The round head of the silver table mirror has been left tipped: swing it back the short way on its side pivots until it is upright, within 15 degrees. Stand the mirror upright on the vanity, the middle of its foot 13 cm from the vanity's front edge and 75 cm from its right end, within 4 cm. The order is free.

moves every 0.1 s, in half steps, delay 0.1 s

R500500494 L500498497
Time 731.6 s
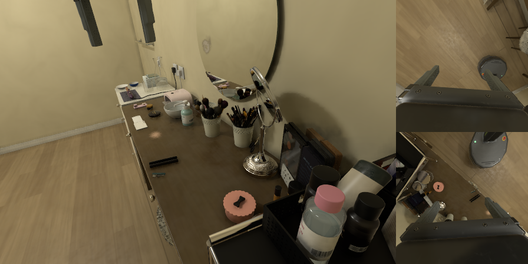C530 R464506350500600500405500533110e481470281 L233507474500600500594500467110e256456404

R500500497
R499504501503500503500
R493510510507502507500
R487516521510502513500
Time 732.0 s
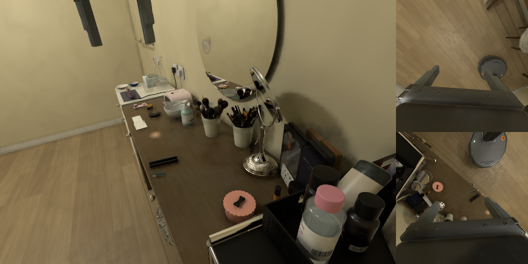C530 R463507351499600502406498533110e481470281 L233507474500600500594500467110e257457404

R483520531511504517500
R476522538516506521500
R469522545518510527500e520530514 L499500496
R465524555521512533500e516526513
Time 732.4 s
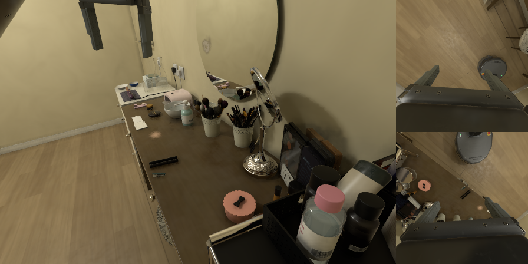C530 R459511359485598512408481535110e484474283 L233507474500600500594500467110e257457404

R462524561523514537500e517532514
R459520566524518541500e520544514
R460514571524524547500e521552516
R463508574525528551500
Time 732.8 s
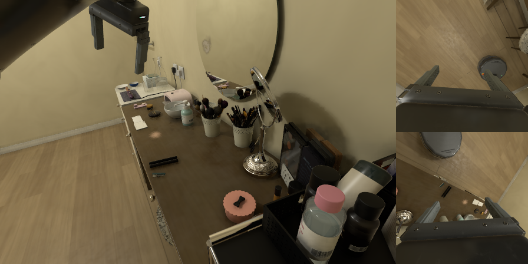C530 R450516374460586531423450540110e488481286 L233507474500600500594500467110e256457404

R467502575525532557500
R477494574524534561500
R490488572523538562500
R507488569520544565500
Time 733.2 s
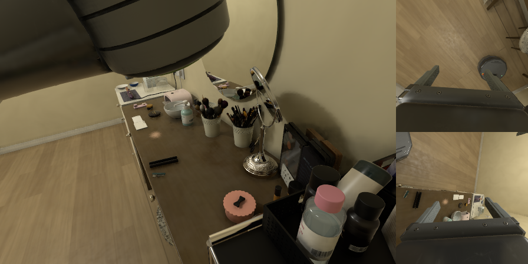C530 R444516391439556556463417543110e492494289 L233507474500600500594500467110e256456404

R524488564517548568500
R542490557515550569500
R562498548515554569500
R581508535513556569500
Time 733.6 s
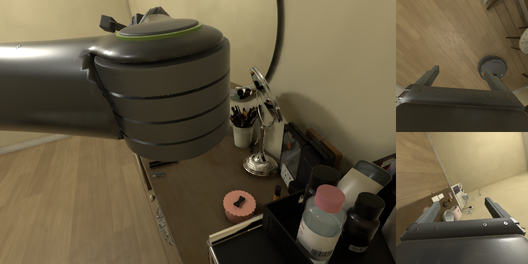C530 R451515406446517583524409534110e493511289 L233507474500600500594500467110e256456404

R595520521511556568500
R603532507508556565500
R609546493507558564500
R610558477506558559500
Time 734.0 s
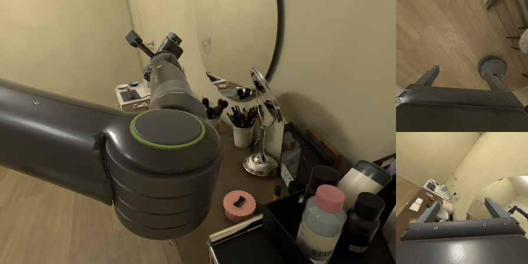C530 R472520411484491598574433506110e490528285 L233507474500600500594500467110e256456404

R606568462504556555500
R600574451504554550500
R589578442503552545500
R576580438501548541500
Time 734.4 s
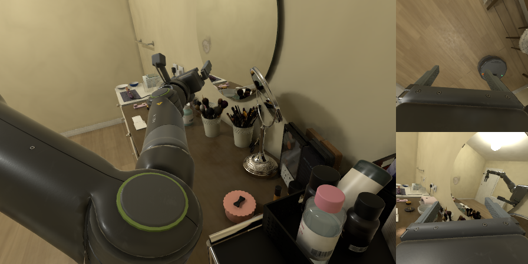C530 R494536403529490595590468469110e483541278 L233507474500600500594500467110e256456404

R565576435500544537500
R555570436500540531500
R542562441500536525500
R530554448499530521500
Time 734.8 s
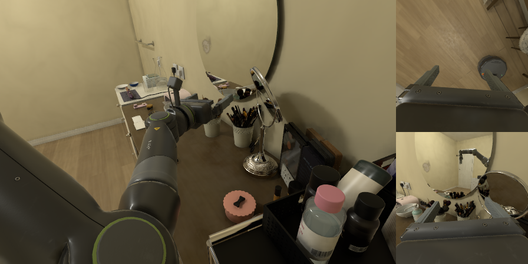C530 R507552390559501581581491442110e477548272 L233507474500600500594500467110e256456404

R521542456499522516500
R516528467500516511500
R509516480500510506500
R503506492500504503500
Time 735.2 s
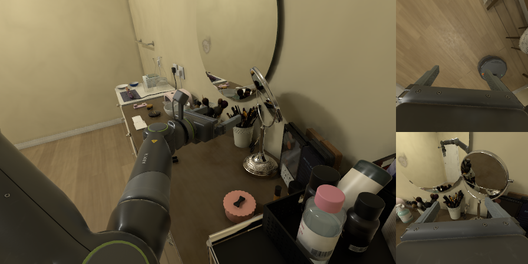C530 R512560382570509571571500430110e473552269 L233507474500600500594500467110e256456404

hold
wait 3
R499498496
R499496496
hold
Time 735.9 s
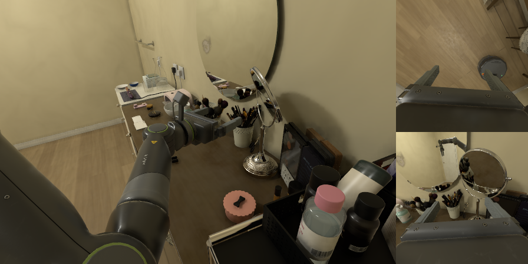C530 R512561381570509570571500429110e473552269 L233507474500600500594500467110e256456404

hold
R508508500500506500495
R517516503499510501488
R521522504499512504500
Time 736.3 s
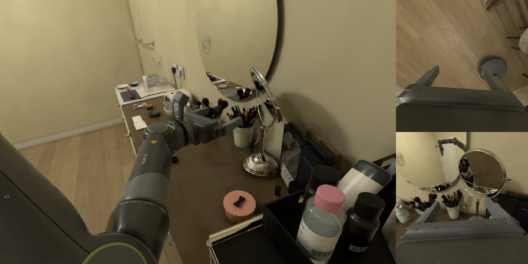C530 R513561381572509569569500428110e472554270 L233507473500600500594500467110e256456404

R525528506499516504482
R530534504497518503500
R531536506497518503492
R534538506499520504500
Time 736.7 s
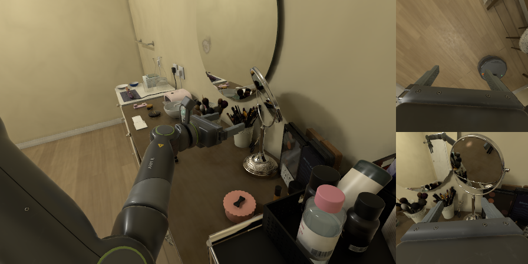C530 R518568383579512560561500421092e468564277 L233507474500600500594500467110e256456404

R537540506499522504494
R537540509499522504500
R535540510499520504493
R533540507497520503500
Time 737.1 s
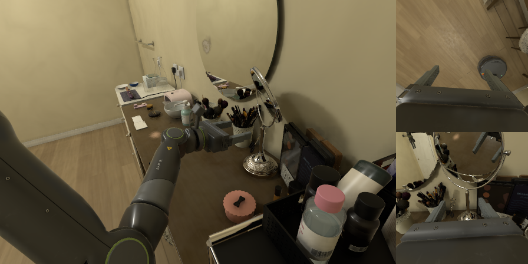C530 R526577385587515547547501412080e463573288 L233507474500600500594500467110e256456404

R531538506497520503494
R528534506499518504500
R524530504499516504494
R521528504499514504500
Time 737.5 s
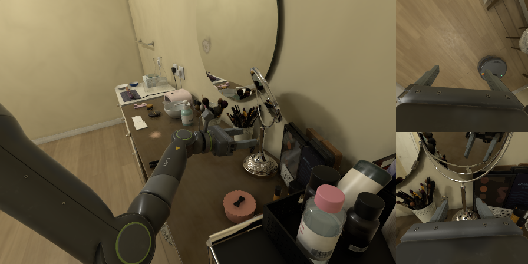C530 R533585387592518533534500406067e460578299 L233507474500600500594500467110e256456404

R517522503499512501500
R510512501499506501500
hold
hold
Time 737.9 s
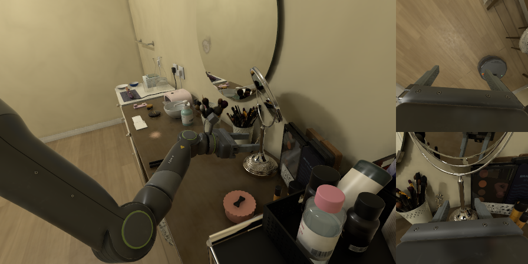C530 R537590388595521525526499403061e459580306 L233507474500600500594500467110e256456404

hold
R511498500
R524498504
R533496507
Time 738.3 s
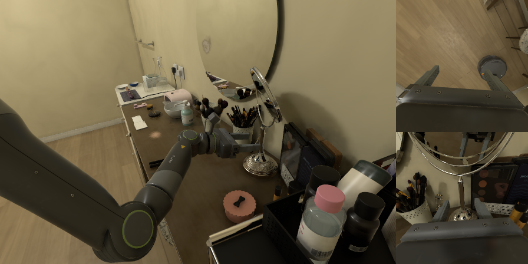C530 R538590388594521525526499403061e460579306 L233507474500600500594500467110e256456404

R537494509500500500494
R537492509
R537492509501500501489
R534494506
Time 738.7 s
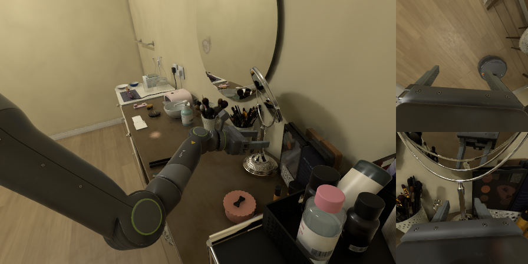C530 R546589390595521525526499403060e464576310 L233507474500600500594500467110e256456404

R525496503
R514498500
hold
hold
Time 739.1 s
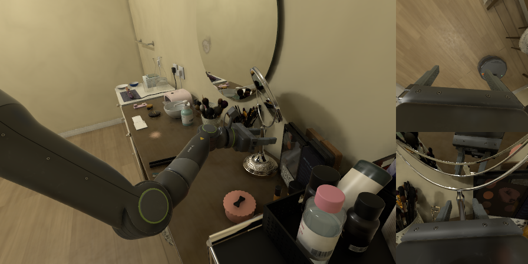C530 R552589392594521525526500403050e466574312 L233507474500600500594500467110e256456404

R497498497500500500460
R500498497500500500460
R500498497500500500460
hold
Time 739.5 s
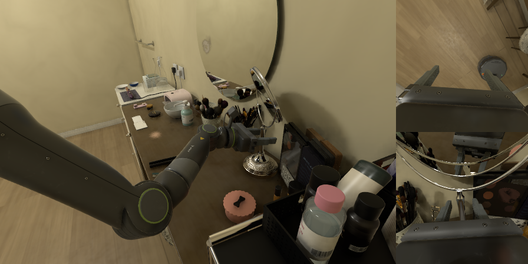C530 R552588392594521525526500403050e466574312 L233507474500600500594500467110e256456404

hold
R499500499501500499461
hold
R500500497
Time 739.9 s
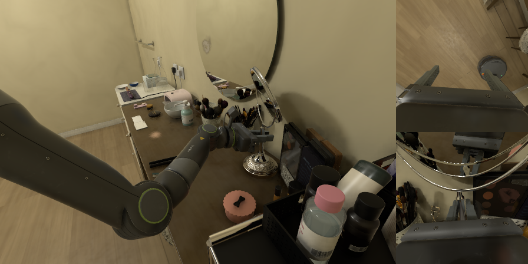C530 R552588392594521526526500403014e466574312 L233507474500600500594500467110e256456404

hold
hold
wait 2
R500492497
R500484497
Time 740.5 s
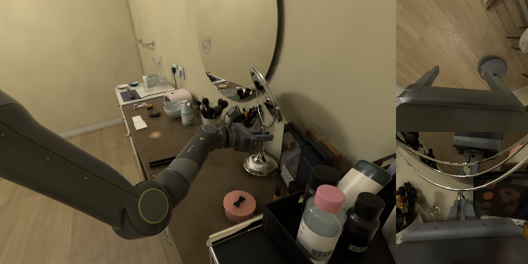C530 R552588392594520526526500403014e466574312 L233507474500600500594500467110e256456404

R497474497
R492464497
R482468496
R473470493
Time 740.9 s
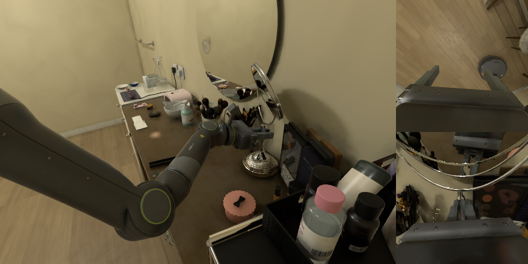C530 R551585391594521525526500403014e467573311 L234506474500600500594500467110e256456404

R467476490
R465482490500498500500
R458490489500496500500
R452492486500494497500
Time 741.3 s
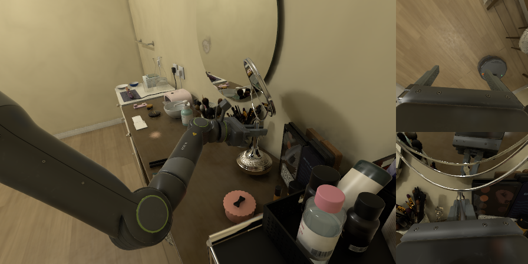C530 R545581390594522526527500404014e467574307 L233506474500600500594500467110e256456404

R448494484500494497500
R443494483500494500500
R439496482500492500500
R439496482501490499500
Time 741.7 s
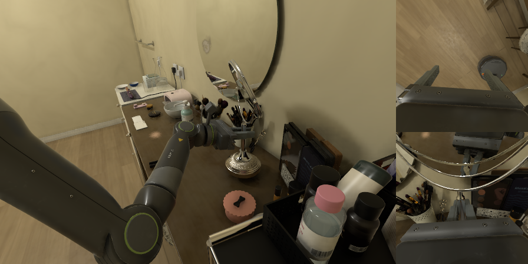C530 R533581387593521530531499405014e462577300 L233506474500600500594500467110e256456404

R438496480501490499500
R436494479500488500500
R438494480500488500500
R438494483501488499500
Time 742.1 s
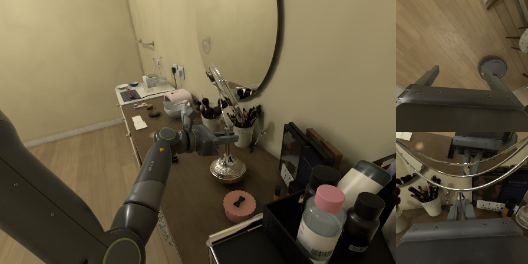C530 R520581382590521537538499408014e456579290 L233506474500600500594500467110e256456404

R439496484501488499500
R441496486501486501500
R445498487501486501500
R448502487500488500500
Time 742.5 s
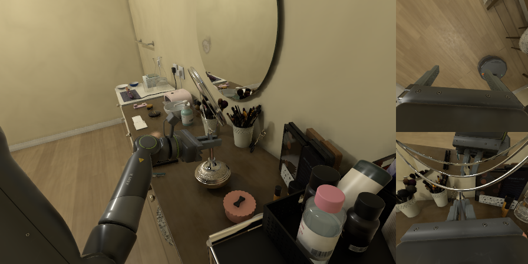C530 R507581379586521546547500412014e448582282 L233507474500600500594500467110e256456404

R455506489501490499500
R462506490501490499500
R467506490500492500500
R475506491499494501500
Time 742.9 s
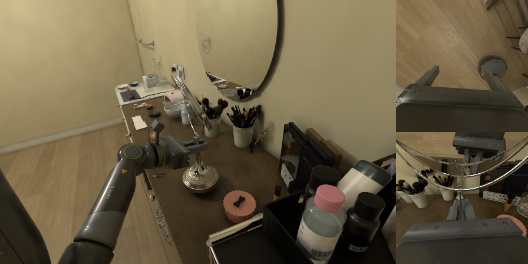C530 R497582377582520553554500416014e439584277 L233507474500600500594500467110e256456404

R483506494501494501500
R490506496
hold
hold
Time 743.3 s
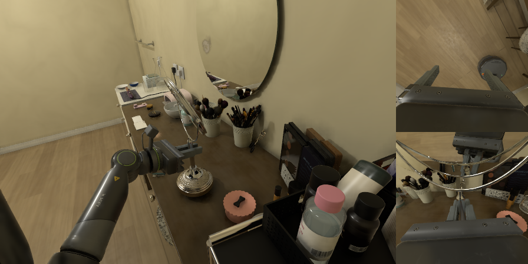C530 R493585376580521556557500418014e434584274 L233507474500600500594500467110e256456404

hold
R499498496500502500500
R499500496500504500500
R500502497500506500500
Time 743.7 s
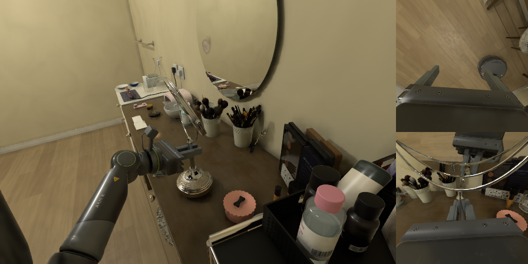C530 R493585376581521555556500417014e434585274 L233507474500600500594500467110e256456404

R500504497500508500500
R500504497500508500500
R500504497500510500500
R499504496500510500500
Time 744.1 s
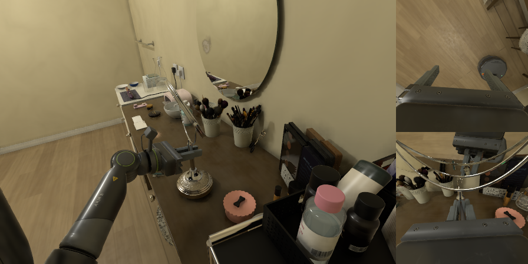C530 R493587376584521550551500414014e431587277 L233507474500600500594500467110e256456404

R499504496500508500500
R500502497500506500500
R501502496501504501500
R500500494
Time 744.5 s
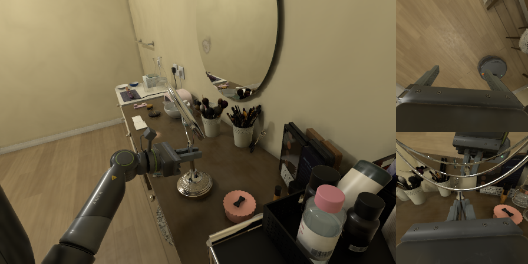C530 R493588376587521545546500411014e427589281 L233507474500600500594500467110e256456404

R499500496500502500500
hold
hold
R501502499500500500535
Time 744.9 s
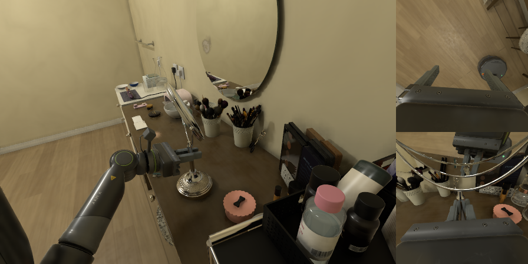C530 R493588375587521544545500411014e426590281 L233507474500600500594500467110e256456404

hold
hold
hold
hold
R501500496
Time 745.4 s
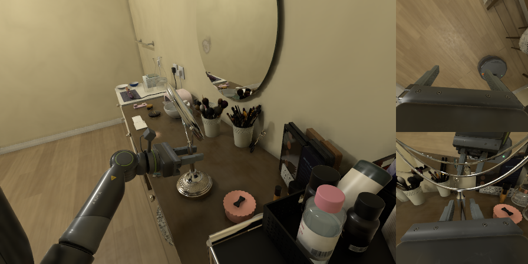C530 R493588375587520544545500411044e426590281 L233507474500600500594500467110e256456404

R500498494
R490496490500498500500
R477492486500496500500
R466488480500496500500
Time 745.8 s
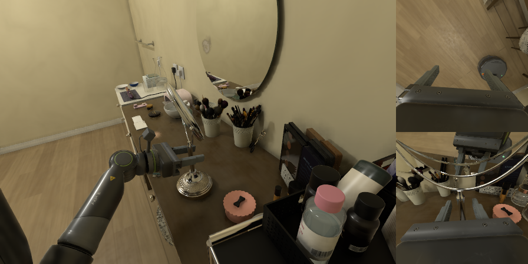C530 R492588375587521545546500411049e425589280 L233507474500600500594500467110e256456404

R460486477500494500500
R458486475500492500500
R456486473500494500500
R458484475500494500500
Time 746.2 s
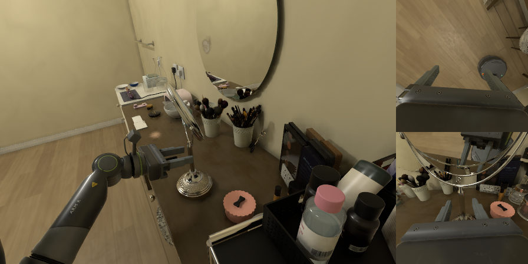C530 R483585370585521549550499413049e416589275 L233507474500600500594500467110e256456404

R462484476500494500500
R467488479501494501500
R476492484
R487496490500498500500
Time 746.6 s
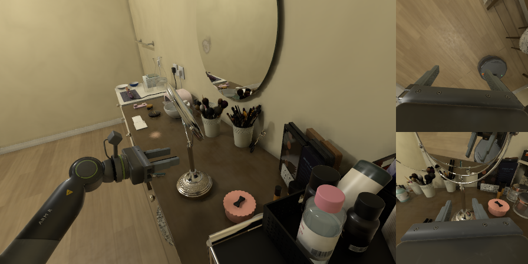C530 R474582365583521552554500416049e404587270 L233507474500600500594500467110e256456404

hold
hold
hold
hold
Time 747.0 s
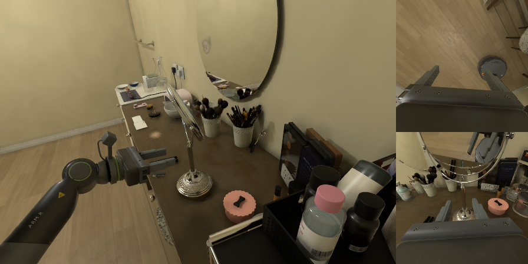C530 R472582364582521553554500416049e401587269 L233507474500600500594500467110e257456404

hold
R503502497
hold
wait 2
R500496497 L501494496
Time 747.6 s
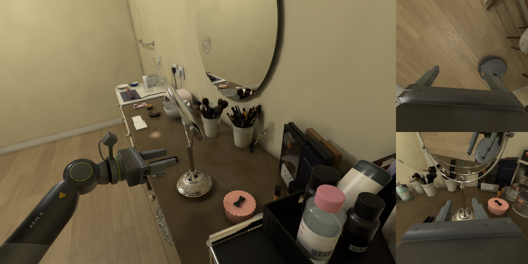C530 R473582364582521553554500416049e402586269 L233507474500600500594500467110e257456404

R500486497e500486500 L501482496e501488501
R503470497e500470500 L503466497e501470501
R503456497e501460501 L503454497e503460503
R501448499e503460503 L501446496e504460504
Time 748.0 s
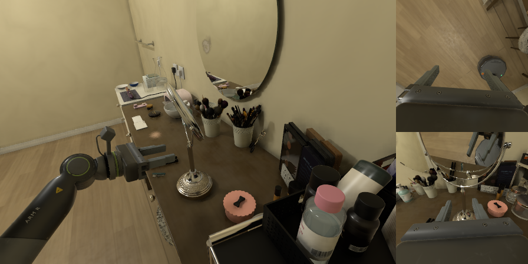C530 R473577364582521553554500416049e402583268 L233502474500600500594500467110e257453404

R501450499e503460503 L501448496e504460504
R500456497e501460501 L501454496e503460503
R500458497e499460501 L501456496e503462503
R500458497e500460503 L501456496e503462503
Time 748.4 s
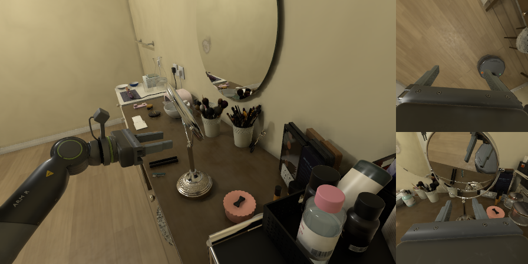C530 R473566364582521553554500416049e402574269 L233491474500600500594500467110e257444404

R501460499e500460503 L501458496e501462501
R501464499e499460501 L503462494e501460501
R503472497e494460500 L503472494e497462500
L501486496
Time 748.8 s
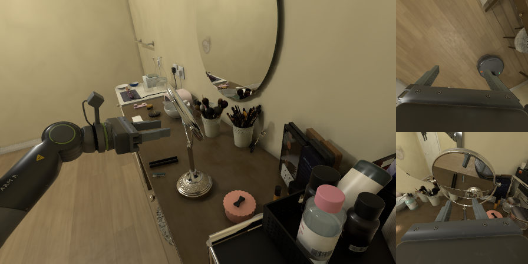C530 R473558364582521553554500416049e402565269 L233482473500600500594500467110e257434404

R500498497
hold
hold
hold
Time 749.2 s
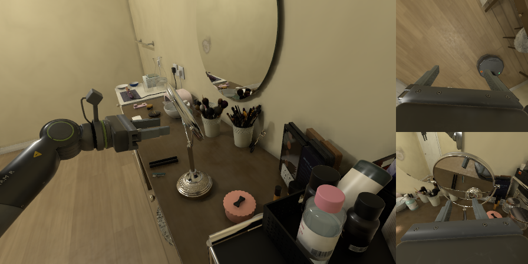C530 R473557364582521553554500416049e401562269 L233482474500600500594500467110e256432404

R500498492500494497500
R499496487501490496500
R496496484501488496500
R496494484500486494500
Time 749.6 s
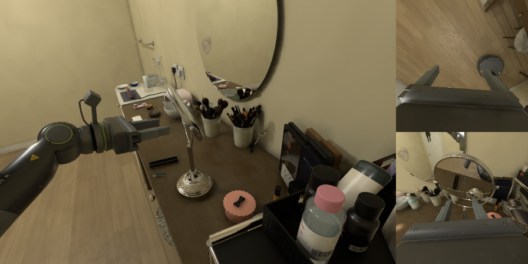C530 R472557363580519557558499419049e403560265 L233482474500600500594500467110e256432404

R494496483500484494500
R496496482501482493500
R497494480500482492500 L503496497
R499494479500480492500
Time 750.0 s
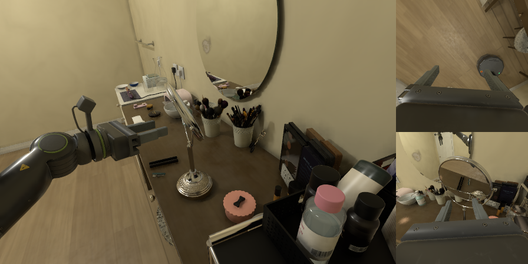C530 R471556360573515567568495427049e408553254 L233482474500600500594500467110e256432404

R500492477500480492500
R503492477500478492500
R504490476500478492500
R506490475500478492500
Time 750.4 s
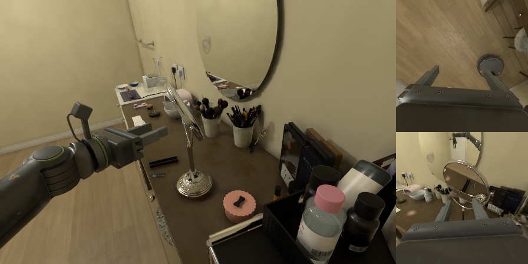C530 R471554355562511578579490439049e420541243 L233482474500600500594500467110e257432404

R509490477501476490500
R511490477501474490500
R513488476501476490500
R514486477501476490500
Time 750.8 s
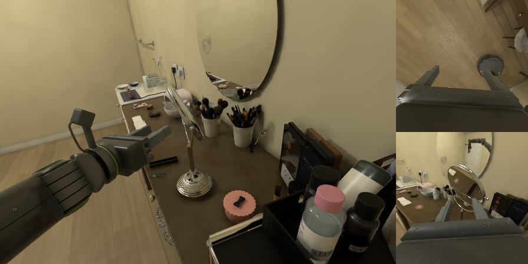C530 R473552350547507588588484455049e438523235 L233482473500600500594500467110e257432404

R514486480501476490500
R516488482501474490500
R516490484500474492500
R516490487500476492500
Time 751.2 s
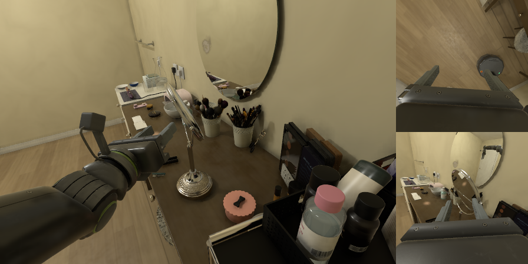C530 R476549346529504596593477473049e454504236 L233482473500600500594500467110e257432404

R518488490501478490500
R520486489501478490500
R518488490501476490500
R518488493500478492500
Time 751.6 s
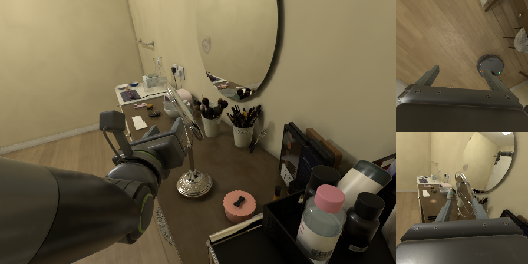C530 R480547344511503599595470490049e467490243 L233481473500600500594500467110e257432404

R518488496500480492500
R517490497500480492500
R516490499501482493500
R514490500501484493500
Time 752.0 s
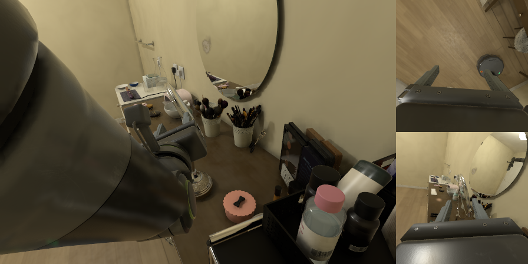C530 R484545344495503600593464506049e474482251 L233481474500600500594500467110e257432404

R513492499501484493500
R513492499500486494500
R511492500500488494500
R507492501501490496500
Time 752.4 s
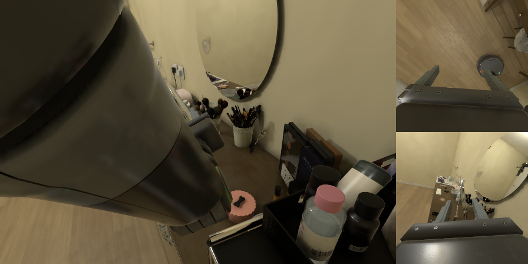C530 R487543344483503599590460517049e478480255 L233481473500600500594500467110e257432404

R506494500500494497500
hold
hold
hold
